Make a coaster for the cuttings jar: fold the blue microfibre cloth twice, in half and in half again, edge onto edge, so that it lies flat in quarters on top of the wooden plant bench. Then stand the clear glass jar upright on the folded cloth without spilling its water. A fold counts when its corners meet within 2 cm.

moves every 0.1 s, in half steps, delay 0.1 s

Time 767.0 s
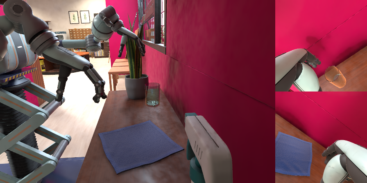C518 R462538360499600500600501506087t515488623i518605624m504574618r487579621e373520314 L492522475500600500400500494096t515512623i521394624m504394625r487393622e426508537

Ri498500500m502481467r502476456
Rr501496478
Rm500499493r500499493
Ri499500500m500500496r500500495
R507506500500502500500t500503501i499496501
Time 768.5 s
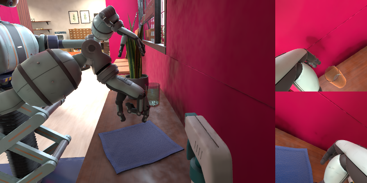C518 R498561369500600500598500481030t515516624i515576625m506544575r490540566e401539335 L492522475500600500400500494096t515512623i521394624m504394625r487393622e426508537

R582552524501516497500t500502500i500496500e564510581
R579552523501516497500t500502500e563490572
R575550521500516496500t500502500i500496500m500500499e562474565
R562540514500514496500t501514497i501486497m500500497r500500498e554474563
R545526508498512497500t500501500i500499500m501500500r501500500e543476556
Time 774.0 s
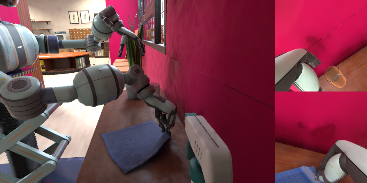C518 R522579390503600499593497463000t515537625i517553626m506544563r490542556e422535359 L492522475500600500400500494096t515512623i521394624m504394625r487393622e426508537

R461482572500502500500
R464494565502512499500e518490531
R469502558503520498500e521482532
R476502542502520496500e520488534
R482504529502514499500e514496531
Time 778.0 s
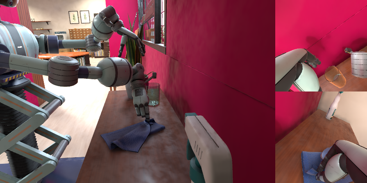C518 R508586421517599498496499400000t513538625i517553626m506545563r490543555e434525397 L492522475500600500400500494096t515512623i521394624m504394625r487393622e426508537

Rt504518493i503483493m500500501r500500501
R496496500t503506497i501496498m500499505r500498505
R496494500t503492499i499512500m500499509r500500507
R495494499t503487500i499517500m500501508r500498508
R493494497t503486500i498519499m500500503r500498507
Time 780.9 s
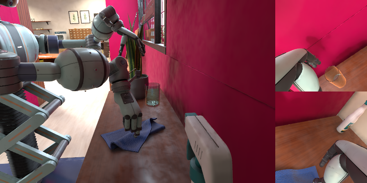C518 R493577382494599513544515411018t515524624i515570625m506544574r490540566e419515345 L492522475500600500400500494096t515512623i521394624m504394625r487393622e426508537

hold
hold
R497520499
R499540498497500499500
R497546499
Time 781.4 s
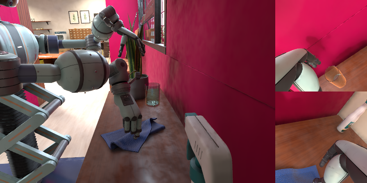C518 R493580381493599513544514411018t515524624i515570625m506544574r490540566e419516345 L492522475500600500400500494096t515512623i521394624m504394625r487393622e426508537

R497538499
R497532499
R498524501
R497514502
Rt500502500
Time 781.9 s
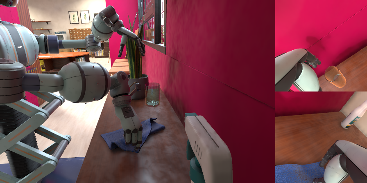C518 R493590381494599512544514411018t515524624i515570625m506544574r490540566e419521346 L492522475500600500400500494096t515512623i521394624m504394625r487393622e426508537

Rt500507498i500495499m500500499r500500499
R497500499t501512497i501489498m500500497r500500497
Rt501513497i502488498
Rt501511497i502489497m500500497r500500497
Rt500509498i501491498m500500497r500500497
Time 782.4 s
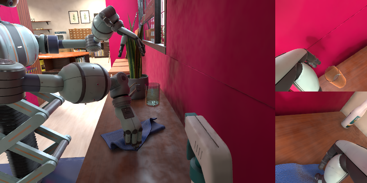C518 R493590381494599512544514411001t516536622i517559623m506544571r490540563e419521346 L492522475500600500400500494096t515512623i521394624m504394625r487393622e426508537

Rt500508498i500493498m500500497
Rt499489504i498510504m500500505r500500504
Rt499491504i498508504
Rt499496503i499504503m500500505
Ri500497501
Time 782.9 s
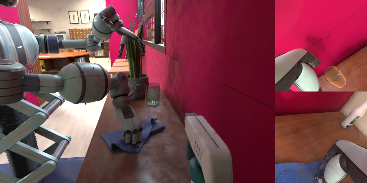C518 R493590381494599512544514411004t515533624i516561625m506544574r490540566e419521346 L492522475500600500400500494096t515512623i521394624m504394625r487393622e426508537

Rt500505500i501495500
Rt500505500i501494500
Ri501494500
Rt500504500i500495500
Rt500504500i501494499
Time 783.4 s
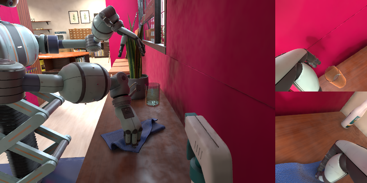C518 R493590381494599512544513411000t515539624i517554626m506544574r490540566e419521346 L492522475500600500400500494096t515512623i521394624m504394625r487393622e426508537

Rt500504500i501494498
Rt500505500i501494498
Rt500506500
Rt500507499
Ri500498499
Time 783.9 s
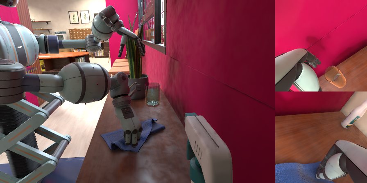C518 R493590381494599512544514411000t515541626i517552626m506544574r490540566e419521346 L492522475500600500400500494096t515512623i521394624m504394625r487393622e426508537

Rt501513496i502489496m500500498r500500499
Rt502518493i503482493m500500497r500500497
Rt502521492i504479491m500500497
Rm500500497r500500497
Rm500500497r500500497
Rm500500497
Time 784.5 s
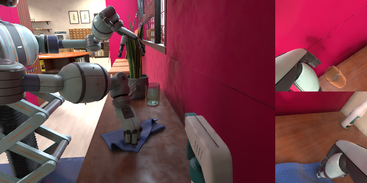C518 R493590381494599512544514411000t514543625i516552626m506544571r490540563e419521346 L492522475500600500400500494096t515512623i521394624m504394625r487393622e426508537

Rm500500497r500500497
Rm500500497r500501497
R497496499t503519493i503481492
R497490499499500498500t503509496i502490496m500500501r500500501
R498482501496500498500t502492499i500506499m500500505r500499505
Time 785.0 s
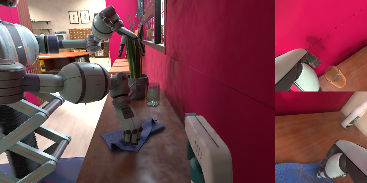C518 R493589381494599512544513411000t514544625i518552626m506544566r490541558e419520346 L492522475500600500400500494096t515512623i521394624m504394625r487393622e426508537

R498478501493500497500t501482500i497516500m500499507r500499506
R497480502493500497500i497519501m500500506r500500506
R497484502493500497500t500487500i498513500m500500502
R498490501493500497500m500501501
R498496501493500497500m500500501
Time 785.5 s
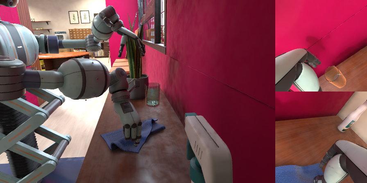C518 R493585381497600506544507411015t515526625i515569626m506543573r490540566e420519347 L492522475500600500400500494096t515512623i521394624m504394625r487393622e426508537

R498502501
R498508501496500498500
R497512499
R496514500
R497516502
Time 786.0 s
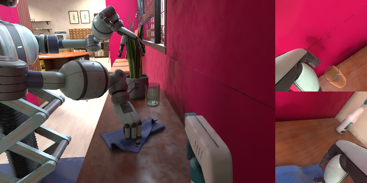C518 R493587381499600503544503410017t515525624i515569625m507543574r490540566e420520348 L492522475500600500400500494096t515512623i521394624m504394625r487393622e426508537

R498518501
R497516499
hold
hold
R497506499
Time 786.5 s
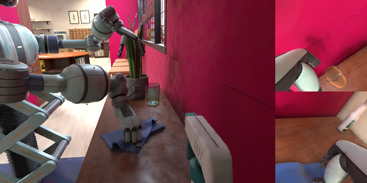C518 R493590381499600503544503410017t515524624i515569625m507543574r490540566e420521348 L492522475500600500400500494096t515512623i521394624m504394625r487393622e426508537

Ri500500501
Rt500502500i500499500
Rt500505500i500496500
Ri500494500
Rt500505500i500495500
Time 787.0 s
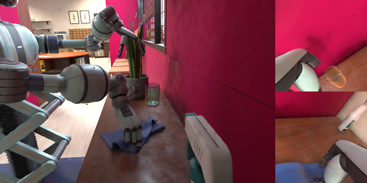C518 R493590382499600503544503410016t515525624i515569625m507543574r490540566e420521348 L492522475500600500400500494096t515512623i521394624m504394625r487393622e426508537

Rt500506500i500495500
Ri501494500
Rt501507500
Rt501501499i501494500
Ri501494500
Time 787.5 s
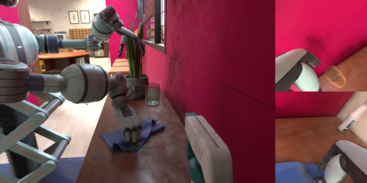C518 R493590382499600503544503410008t514529625i516560626m507543574r490540566e420521348 L492522475500600500400500494096t515512623i521394624m504394625r487393622e426508537

Ri500494500
Ri500494500
Ri501494499
Ri501494498
Ri500498499
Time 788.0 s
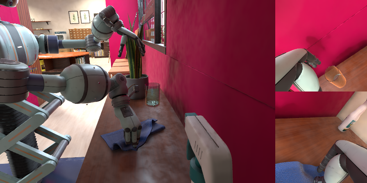C518 R493590382499600503544503410006t515527624i516553626m507543574r490540566e420521348 L492522475500600500400500494096t515512623i521394624m504394625r487393622e426508537

Rt501508499i501494498m500500499r500500499
Rt502514497i502489496m500500497r500500497
Rt502518495i503485494
Rt501515496i502488495m500500497r500500497
Rm500500497r500500497
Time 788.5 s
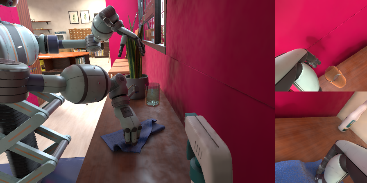C518 R493590382499600503544503410000t515534623i518544623m507543572r490540564e420521348 L492522475500600500400500494096t515512623i521394624m504394625r487393622e426508537

Rt502516496i503487494m500500497
Rt502516495m500500497r500500497
Rt502517495m500500497r500500497
R498504497m500500497
R502504492m500500497r500501497
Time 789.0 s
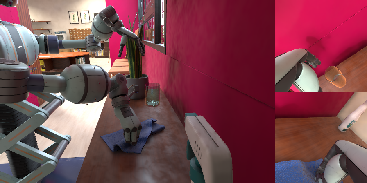C518 R493590382499600503544503410000t515534624i518543623m507544568r490540560e420521348 L492522475500600500400500494096t515512623i521394624m504394625r487393622e426508537

R502504492m500500497
hold
R498504497m500501498r500501499
R497498499500500500500r500501499
Rm500501499r500502499
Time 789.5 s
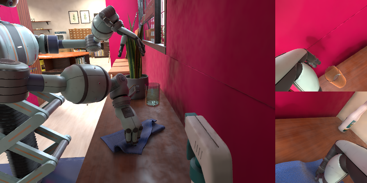C518 R494590381499600503544503410000t514534624i518543623m507544563r490542556e420521348 L492522475500600500400500494096t515512623i521394624m504394625r487393622e426508537

Rt503517494
Ri503487493
hold
hold
R497486499t502511497i501494497m500500502r500499502
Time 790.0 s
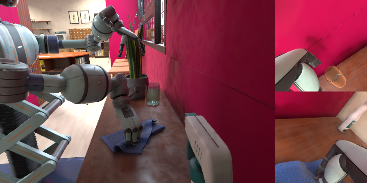C518 R494590381499600503544503410000t514535624i518544623m507545563r490543556e420521348 L492522475500600500400500494096t515512623i521394624m504394625r487393622e426508537

R497472499t502500500i499511502m500499507r500499505
R498470497499492498500t501491501i498520503m500500508r500497509
R499478494499484498500t501489501i498522502m500500506r500499507
R499480491496476498500m500500506r500499505
R498478489495470496500r500499503
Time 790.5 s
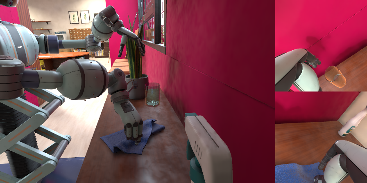C518 R494584379499600502554502416014t515527624i516566626m507544572r490541564e418518344 L492522475500600500400500494096t515512623i521394624m504394625r487393622e426508537

R498476489495470496500
R498478489496472498500
R498482492496478498500
R497488495497484499500
hold
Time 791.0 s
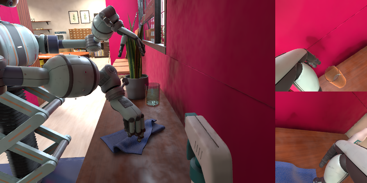C518 R494580377502600498571497430016t515525625i515569626m507544574r490540566e414515339 L492522475500600500400500494096t515512623i521394624m504394625r487393622e426508537

R499496498500498500500
hold
R497498499
R497500499
R497514499505498504500
R499530498510498508500
